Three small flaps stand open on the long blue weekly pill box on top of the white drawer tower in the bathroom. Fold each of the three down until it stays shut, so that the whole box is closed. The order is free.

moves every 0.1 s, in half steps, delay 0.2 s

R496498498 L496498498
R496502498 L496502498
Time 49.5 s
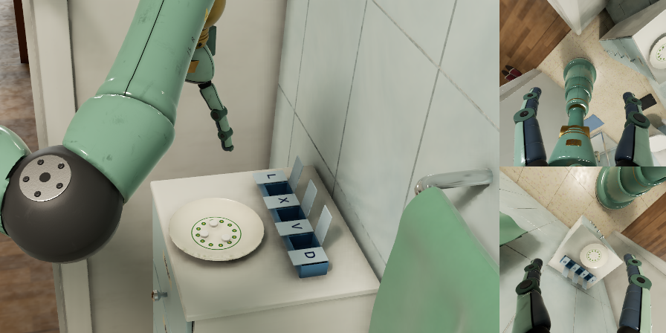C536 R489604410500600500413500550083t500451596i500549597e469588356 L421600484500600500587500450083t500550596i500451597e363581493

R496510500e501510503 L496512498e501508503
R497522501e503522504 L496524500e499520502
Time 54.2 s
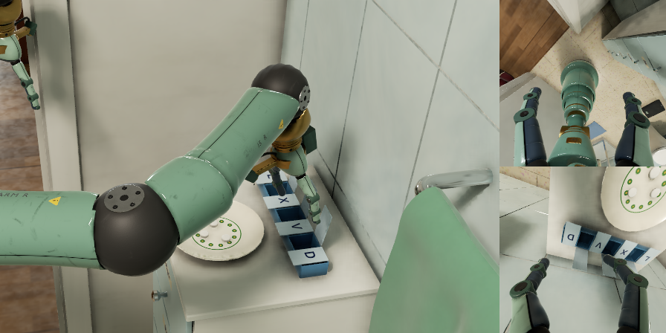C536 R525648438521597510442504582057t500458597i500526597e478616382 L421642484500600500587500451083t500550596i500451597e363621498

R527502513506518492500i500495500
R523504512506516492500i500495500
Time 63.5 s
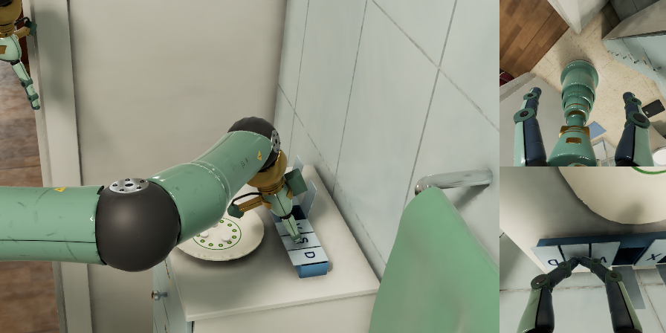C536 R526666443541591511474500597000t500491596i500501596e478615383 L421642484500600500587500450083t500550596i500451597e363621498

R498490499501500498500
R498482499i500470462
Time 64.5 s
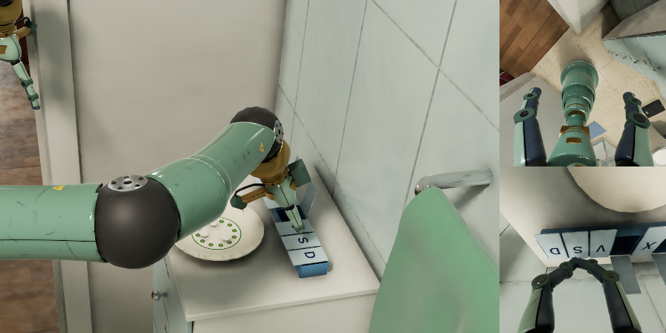C536 R527662443541591511474500597000t500492595i500496593e478614383 L421642484500600500587500451083t500550596i500451597e363621498

R513476513t500499500i500502501
R514474516t500499500
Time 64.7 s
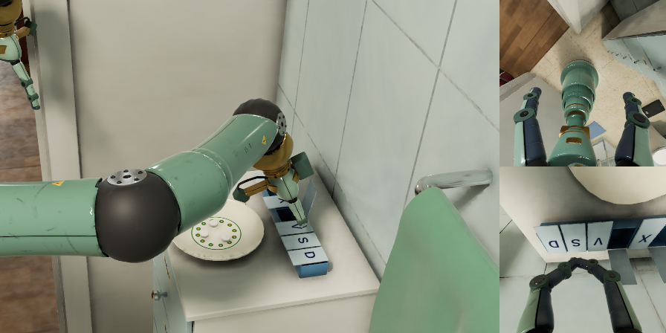C536 R528660444541591511474500597000t500491594i500497594e478613384 L421642484500600500587500450083t500550596i500451597e363621498

R512474520
R513476522t500512494i500485488
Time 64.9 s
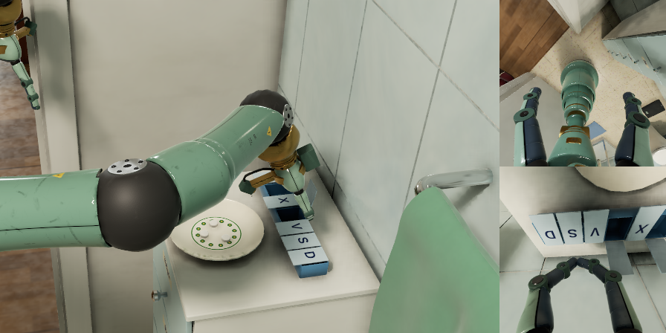C536 R530657445541591511474500597000t500490595i500499595e478612386 L421642484500600500587500450083t500550596i500451597e363621498

R514478525t500522485i500474472
R512482529t500525480i500472464
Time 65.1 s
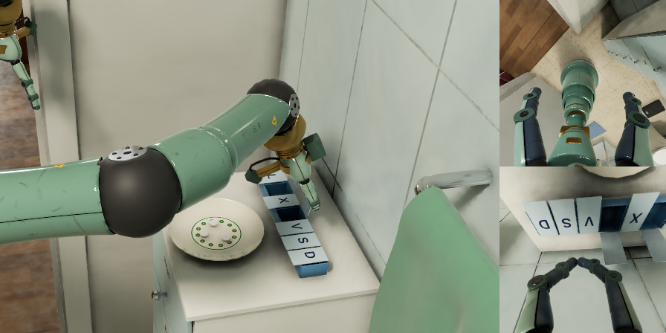C536 R531655448541591511474500597000t500489595i500499594e478610389 L421642484500600500587500450083t500550596i500451597e363621498

R508488529t500519486i500478477
R504492527t500512493i500486489
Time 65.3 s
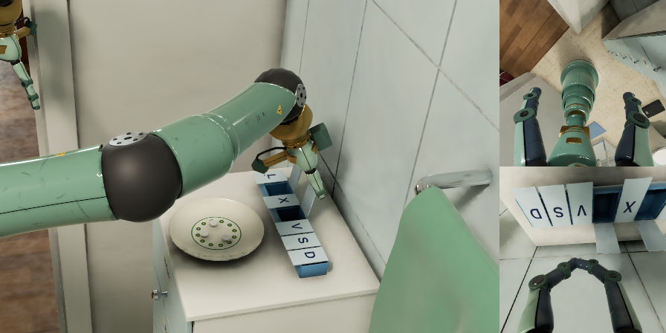C536 R533653451541591511474500597000t500492594i500496592e478609394 L421642484500600500587500450083t500550596i500451597e363621498

R502496523t500503498i500496497
R499504520t500497501i500504503
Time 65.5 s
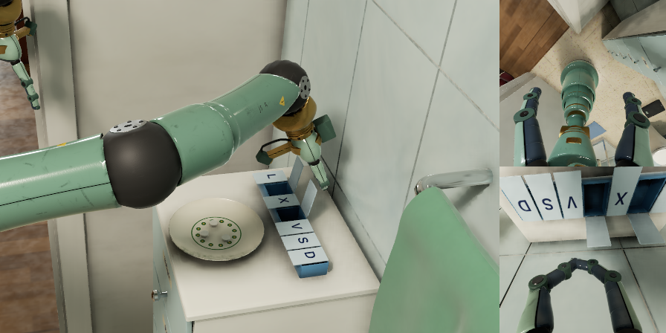C536 R535652454541591511474500597000t500492593i500496592e477609398 L421642484500600500587500451083t500550596i500451597e363621498

R496510516t500497501
R495512511i500503502
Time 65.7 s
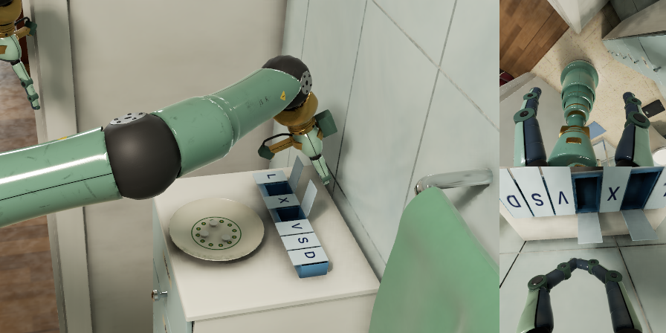C536 R535652457541591511474500597000t500491593i500497592e477609402 L421642484500600500587500451083t500550596i500451597e363621498

R494512508t500505498i500494496
R494510504t500518490i500478481
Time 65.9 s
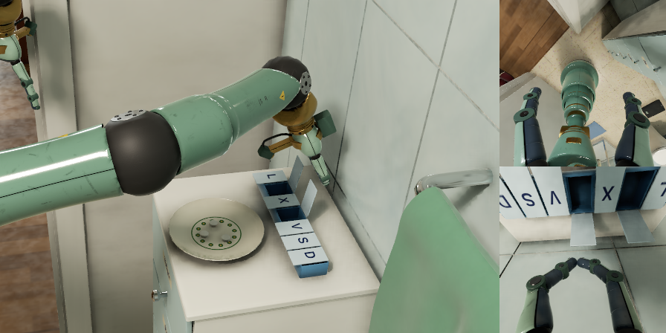C536 R535653459541591511474500597000t500489594i500500594e477609404 L421642484500600500587500451083t500550596i500451597e363621498

R495510502t500526481i500471465
Rt500522484i500474472
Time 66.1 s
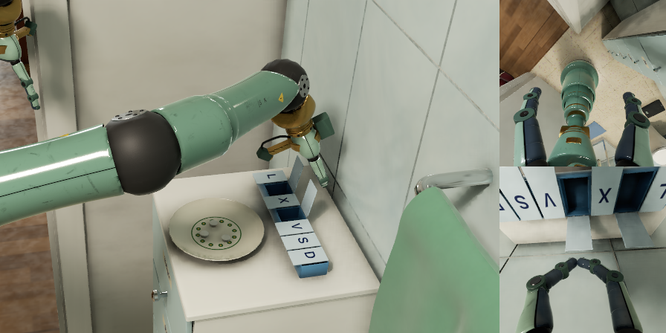C536 R535655460541591511474500597000t500490594i500498593e477610405 L421642484500600500587500450083t500550596i500451597e363621498

R496500498t500515490i500482484
Rt500508496i500491494
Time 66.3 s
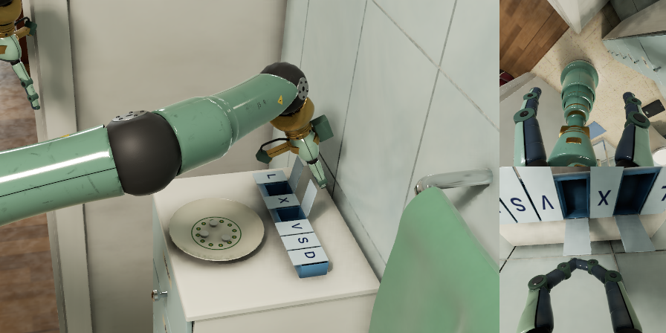C536 R535656460541591511474500597000t500492593i500496591e477611405 L421642484500600500587500450083t500550596i500451597e363621498

Rt500499500i500501501
Rt500497501i500504503
Ri500504502
Rt500501499i500499499
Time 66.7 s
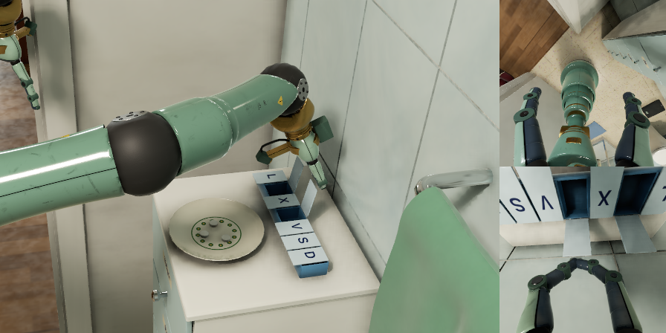C536 R535656460541591511474500597000t500491594i500497592e477611406 L421642484500600500587500450083t500550596i500451597e363621498

Rt500515492i500482485
Rt500524482i500472468
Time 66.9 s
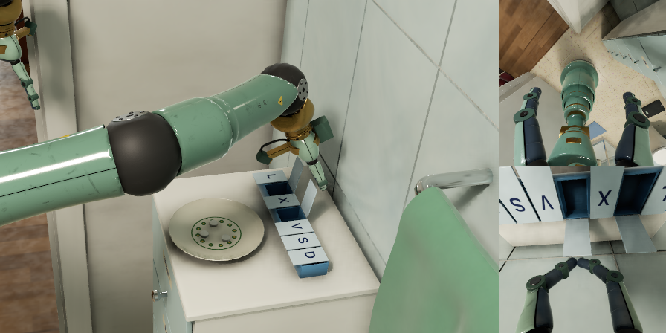C536 R535656460541591511474500597000t500489594i500500594e477611406 L421642484500600500587500450083t500550596i500451597e363621498

Rt500523483
Rt500516490i500481482
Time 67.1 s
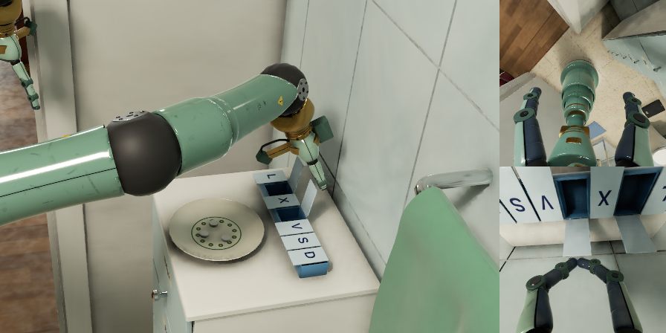C536 R535656460541591511474500597000t500491593i500498592e477611406 L421642484500600500587500450083t500550596i500451597e363621498

Rt500508496i500489493
Rt500501500i500500501
Rt500496502i500505504
Rt500497501i500505503
Ri500503501
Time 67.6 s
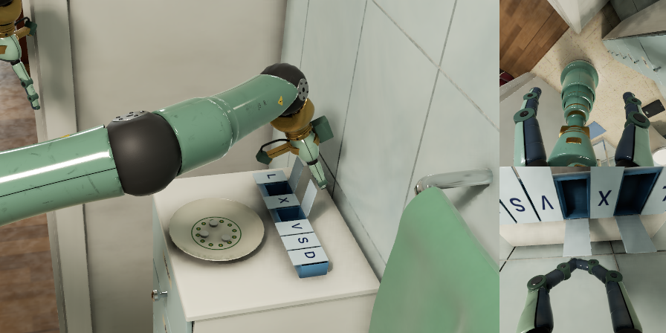C536 R535656460541591511474500597000t500491593i500497592e477611406 L421642484500600500587500450083t500550596i500451597e363621498

Rt500509496i500488492
R496498498t500521487i500474475
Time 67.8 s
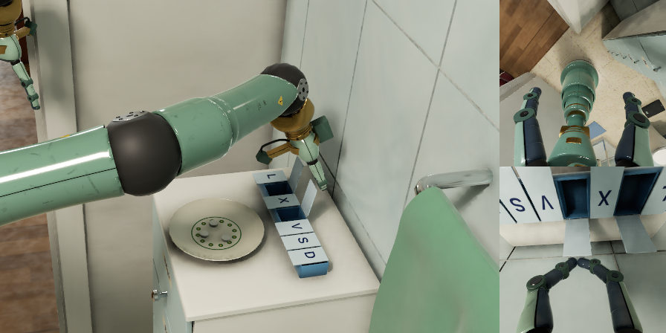C536 R535656460541591511474500597001t500489594i500500594e477611406 L421642484500600500587500450083t500550596i500451597e363621498

R497502501t500525481i500471465
R495504502t500519486i500477476
